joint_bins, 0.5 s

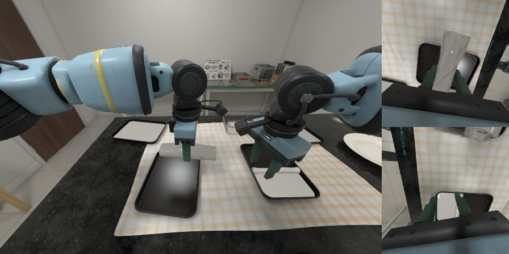R joints 153 44 -110 117 -67 84 -40, 430 -189 122, 0 -1 -100, 95 31 0, 44. L joints 140 13 -97 90 111 -88 -21, 482 9 126, 0 0 -100, -99 10 0, 40. Torso joints 385. Base. Head 0 35. Camera 210 0 405, 82 0 -57, 0 -100 0

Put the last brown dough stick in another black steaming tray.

128 129 128 128 128 128 127 102 128 127 128 127 128 128 128 88 128 129 125 128 128 128
